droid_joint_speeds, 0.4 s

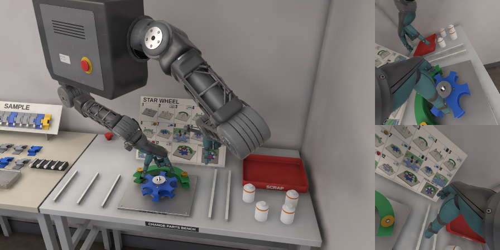R joints -26 62 -29 129 2 -41 47, 300 -239 141, 0 0 -100, 94 34 0, 96, tips 15 -10 124, 24 103 125, 6 103 126, -10 40 66. L joints 11 20 -96 109 -22 -64 64, 124 -115 97, -5 -8 -100, -75 66 -2, 71, tips 15 12 123, 15 -104 124, 6 -44 77, -10 -40 66. Torso joints 639. Base. Camera -622 -822 860, 70 53 -48, 60 -80 0

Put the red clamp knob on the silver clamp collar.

[-0.05, 0.08, 0.06, -0.01, 0.02, 0.07, 0.04, 0.00, 0.000, 0.000, 0.000, 0.000, 0.000, 0.000, 0.000, 0.000, 0.000, 0.000, 0.000, 0.000, 0.01, 0.07, 0.01, 0.06, 0.02, -0.02, -0.02, 0.44, 0.000, -0.036, 0.002, 0.000, 0.034, 0.003, 0.000, 0.001, -0.002, 0.000, 0.000, 0.000, 0.000, 0.000, 0.000, 0.000]
